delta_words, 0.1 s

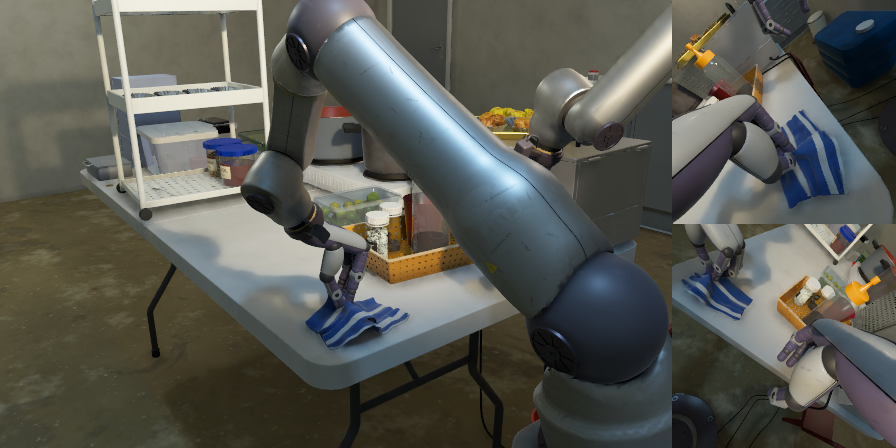R 278 347 899, 12 98 -18, -57 21 79, 44, tips 16 21 137, 25 81 138, 5 81 137, -15 82 134. L 8 427 882, 2 100 2, -78 3 -63, 0, tips 16 -34 135, 22 -49 136, 6 -50 137, -12 -52 134. Camera 481, -1 32 95, 100 3 0

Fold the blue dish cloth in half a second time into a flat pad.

R right 0t500500500i500500500m500500500r500500500 L up 2 tipaway 0t503479493i499512495m500505497r500500500
